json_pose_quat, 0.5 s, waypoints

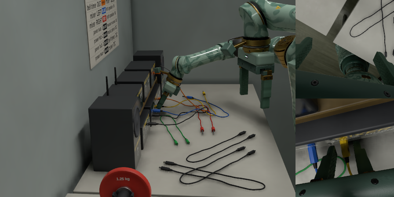R 545 -548 48, 46 -16 -87, -34 -94 0, 30. L 471 213 302, 0 0 -100, 0 -100 0, 110. Base. Camera 935 1147 622, -19 -94 -30, -98 21 -4
{"right": {"position": [0.545, -0.548, 0.048], "rotation": [0.043, 0.953, -0.165, 0.249], "gripper": 0.030}, "left": {"position": [0.471, 0.213, 0.302], "rotation": [0.001, 1.000, -0.001, -0.001], "gripper": 0.110}, "base": [0.000, 0.000, 0.000]}

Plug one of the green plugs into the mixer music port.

{"right": {"position": [0.530, -0.543, 0.067], "rotation": [0.044, 0.953, -0.164, 0.251]}}
